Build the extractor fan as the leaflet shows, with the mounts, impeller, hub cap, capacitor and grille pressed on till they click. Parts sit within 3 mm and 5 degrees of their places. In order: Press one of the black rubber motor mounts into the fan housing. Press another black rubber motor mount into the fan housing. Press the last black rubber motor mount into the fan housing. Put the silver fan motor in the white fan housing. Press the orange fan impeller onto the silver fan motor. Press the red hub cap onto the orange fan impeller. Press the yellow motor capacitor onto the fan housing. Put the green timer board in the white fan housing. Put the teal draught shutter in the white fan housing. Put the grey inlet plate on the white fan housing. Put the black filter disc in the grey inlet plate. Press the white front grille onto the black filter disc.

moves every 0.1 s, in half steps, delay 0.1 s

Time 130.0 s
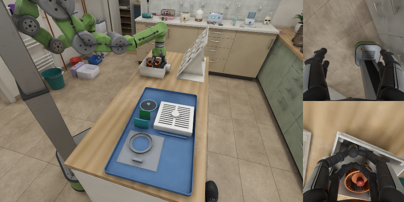C540 R513630502497600498402497482020t519482646i518518646m482505646r482495646e454571453 L389629554501600502567500425126t518574647i518426647m482426647r482574647e346590493

R496438483500502500500t500499500i500502500m500501500r500499500
R493438462500512500500t500496500i500504500m500505500r500495500
R490454441500524500500m500512500r500489500
R487476428499534502500t500498500i500502500m500512500r500488500
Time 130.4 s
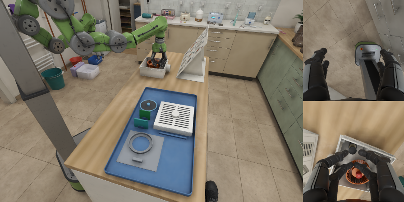C540 R512619497498600499401498488027t519479646i518521646m482509646r482491646e452569449 L388629554501600501567500425126t518574647i518426647m482426647r482574647e346590493

R487492423497538501500t500501500i500499500m500509500r500491500
R488500421497538501500r500495500
R488502421499538502500
R488504419499540502500
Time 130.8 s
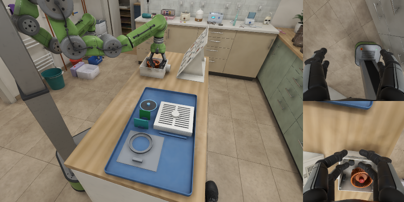C540 R511617482498600500401498513027t519479646i518521646m482520646r482480646e446572440 L389629553501600502567500425126t518574647i518426647m482426647r482574647e346590493

R488504419499540502500
R487502420499540502500
R487502420497540501500
R486504422497540501500
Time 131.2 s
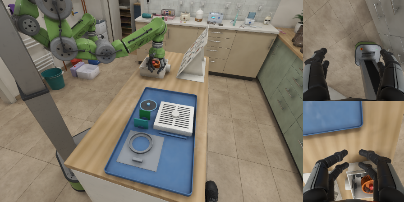C540 R509618466498600501409498540026t519479646i518521646m482520646r482479646e441575431 L389629553501600502567500425126t518574647i518426647m482426647r482574647e346590493

R487504423497540501500
R488502421500538500500
R488500421500538500500
R488500421497540501500e476498475
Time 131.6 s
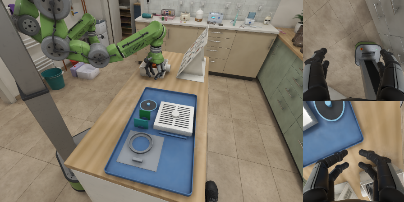C540 R507618450499600501423498564026t519479646i518521646m482520646r482479646e435578425 L389629554501600502567500425126t518574647i518426647m482426647r482574647e346590493

R488500421497540501500e476488478 Le500500500
R487502423497538501500e478494479
R486504425498538499500e480504480
R488502426498538499500
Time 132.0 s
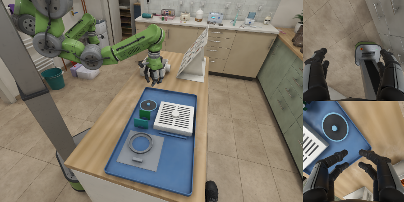C540 R505618435499600501441498581026t519479646i518521646m482520646r482479646e431577421 L389629553501600502567500425126t518574647i518426647m482426647r482574647e346590493

R489502424500538500500
R490500423499538502500
R490500423497540501500
R489500424498540499500
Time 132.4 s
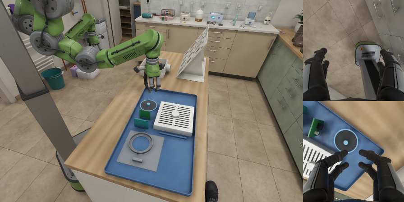C540 R503619417499600501469498595026t519479646i518521646m482520646r482479646e428578417 L389629553501600502567500425126t518574647i518426647m482426647r482574647e346590494

R487502423498538499500
R486502422497538501500
R485502424497538501500e496494488 Le500502500
R478500427498538499500e490490489 Le500504500
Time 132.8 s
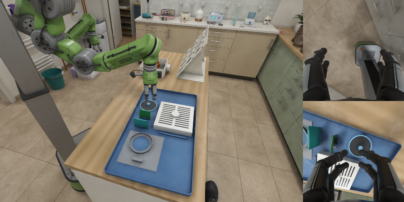C540 R501619401499600501496499600026t519479646i518521646m482520646r482479646e427579414 L389629553501600502567500425126t518574647i518426647m482426647r482574647e346590494

R473502431498536499500
R473514445498528499500
R480520464499518502500
R489514484499510502500
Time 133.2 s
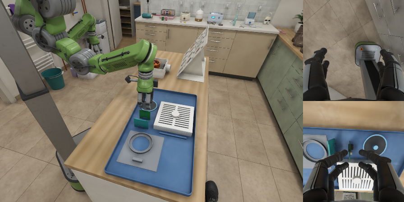C540 R496621388500600500519500598026t519479646i518521646m482520646r482479646e424580413 L389629553501600502567500425126t518574647i518426647m482426647r482574647e346590494

R496504495
hold
hold
hold
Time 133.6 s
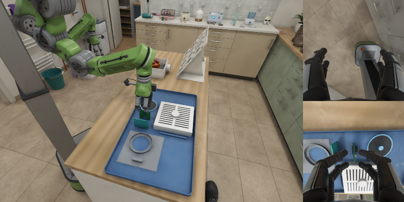C540 R495623386499600500522500598026t519479646i518521646m482520646r482479646e424580413 L389629553501600502567500425126t518574647i518426647m482426647r482574647e346590494

R500512500
R503526499500502500500t500501500i500498500m500497500r500503500
R501530498t500508498i500489497m500488496r500512496
R499524497t499500500i500499500m500499500r500502500
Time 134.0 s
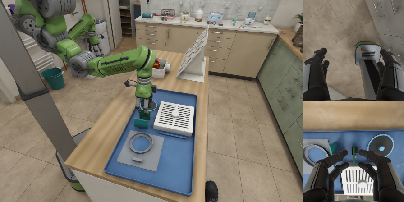C540 R496626386499600500523500597024t519480646i518520646m482519646r482481646e424582413 L389629553501600502567500425126t518574647i518426647m482426647r482574647e346590494

R498512499t500507498i500490497m500490497r500510497e500518500
Rt500498501i500504502m500505502r500495502e500512500 Le502506501
hold
Rt500496502r500493502
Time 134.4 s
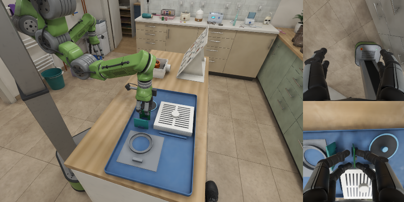C540 R496629386499600500523500597015t519484645i518515645m482514645r482486645e424584413 L389629553501600502567500425126t518574647i518426647m482426647r482574647e346591494

hold
R498500499
hold
R498502499
hold
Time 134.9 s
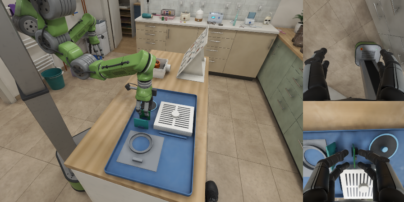C540 R496629386499600500523500597022t519481647i518519647m482518646r482481646e424584413 L389629553501600502567500425126t518574647i518426647m482426647r482574647e346591494

hold
hold
Rt500506500i500495500m500496500r500505500
hold
Rt500506500i500495500m500495500
